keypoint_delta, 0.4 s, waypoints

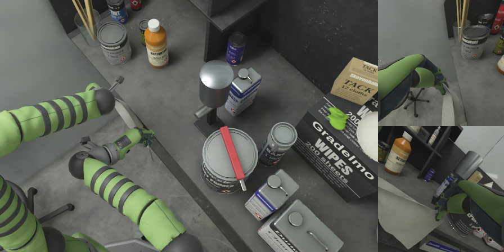R -142 1067 387, 38 90 22, 69 -44 58, 0, tips 14 35 146, 25 45 144, 6 46 144. L -272 1067 544, 22 96 18, 81 -7 -59, 0, tips 11 -36 146, 24 -44 145, 6 -57 143. Camera 1182, 0 92 39, 100 0 0

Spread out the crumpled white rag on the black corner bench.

R502522502t502515498i496489494m500495497 L498526491513489531507493518t504494499i498507496m500499500
